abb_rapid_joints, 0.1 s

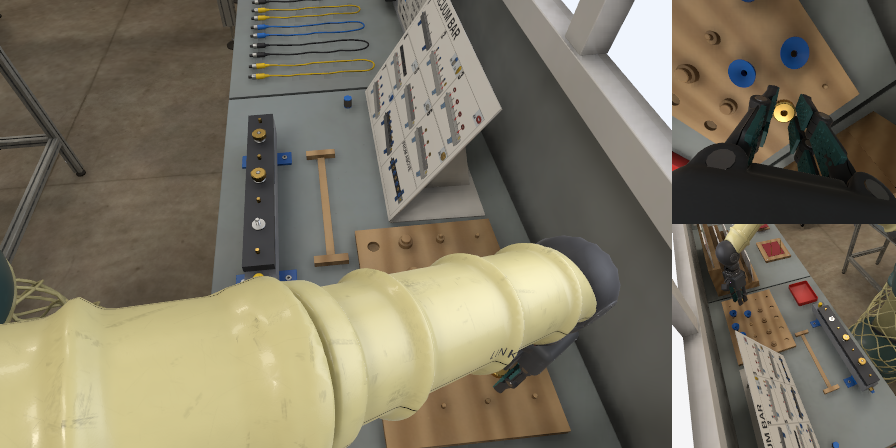R joints 138 44 7 80 -44 -60 -6, 776 -633 67, 0 -1 -100, 6 -100 1, 24. Torso joints 530. Camera 485 -692 668, 31 52 -80, 84 -54 -3
MoveAbsJ [138.0,44.5,6.6,79.6,-43.7,-59.8,-6.1], vmax, fine, tool0;
g_MoveTo 24.4;
Set_torso [530.3];

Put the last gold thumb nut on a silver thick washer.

MoveAbsJ [141.3,46.1,9.0,85.8,-48.7,-60.5,-20.5], vmax, fine, tool0;
g_MoveTo 0.5;
Set_torso [531.6];
